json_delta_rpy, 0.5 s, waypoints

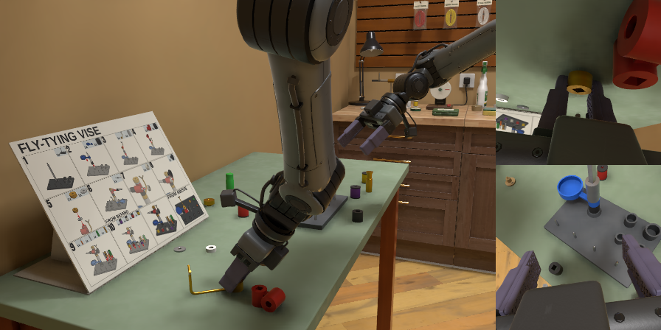R 153 -257 174, 61 46 -64, 60 -80 0, 94. L 321 209 19, 56 -11 -82, 19 98 0, 25. Base. Camera 58 954 424, 29 -93 -24, -96 -29 -3

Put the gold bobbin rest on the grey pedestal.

{"right": {"position": {"x": -0.2, "y": -0.2, "z": 0.1}, "rotation": {"roll": -0.2, "pitch": 0.2, "yaw": -0.4}}, "left": {"position": {"x": 0.0, "y": 0.0, "z": 50.0}, "rotation": {"roll": -0.2, "pitch": 0.5, "yaw": 0.0}, "grip": 0.01}, "base": {"forward": -0.2, "left": 0.1, "turn_left": 0.0}}
